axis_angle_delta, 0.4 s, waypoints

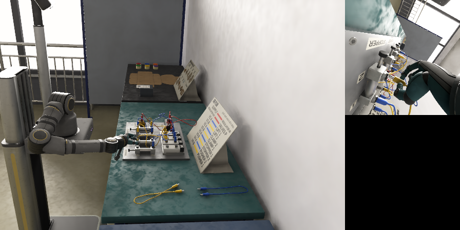R 445 3 87, 88 33 -33, -29 94 18, 1, tips 15 28 90, 18 46 92, 6 37 53. Base. Camera 471 -1400 832, 10 92 -39, 100 -8 6

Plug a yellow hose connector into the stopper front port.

position: 0.1 0.0 -0.1; rotation: -0.21 -0.98 -0.07 3.6; gripper: 0.0; thumb: 0.1 0.9 -0.4; index: 0.0 -0.9 -0.5; middle: 0.0 0.0 0.0
base: 0.0 0.0 0.0
